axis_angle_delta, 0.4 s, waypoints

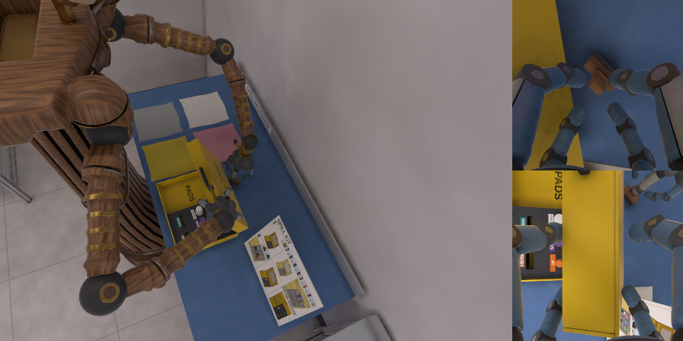R 399 -351 1140, 7 52 -85, 85 -47 -22, 108, tips 0 -64 179, 64 0 179, 0 64 178, -63 0 178. L 539 -85 931, -17 -3 -98, 60 79 -13, 47, tips 0 34 179, 33 0 179, 0 -33 179, -33 0 179. Base. Camera 289 -859 2392, 21 46 -86, 97 -24 11

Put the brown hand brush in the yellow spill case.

right position: 0.0 0.0 0.0; gripper: 10.8; thumb: 0.0 0.1 0.0; index: 0.0 0.0 0.0; middle: 0.0 0.0 0.0; ring: 0.0 0.0 0.0
left position: -0.6 0.0 -3.4; rotation: -0.14 -0.61 0.78 0.6; gripper: 4.7; thumb: 0.0 0.0 0.0; index: 0.0 0.0 0.0; middle: 0.0 0.0 0.0; ring: 0.0 0.0 0.0
